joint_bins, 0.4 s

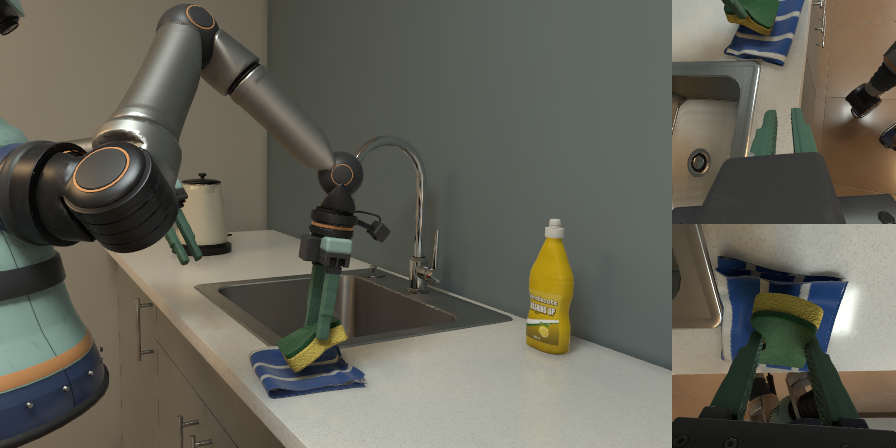R joints 137 -10 136 118 48 54 -17, 322 -368 984, -9 11 -99, -79 -61 0, 42. L joints 90 14 -81 87 113 -67 -58, 396 -113 1060, -20 -60 -78, -82 54 -20, 14. Torso joints 366. Camera -531 -649 1260, 95 28 -13, 29 -96 2

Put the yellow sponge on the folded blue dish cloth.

101 152 121 89 115 177 133 129 128 128 128 128 128 128 128 44 128
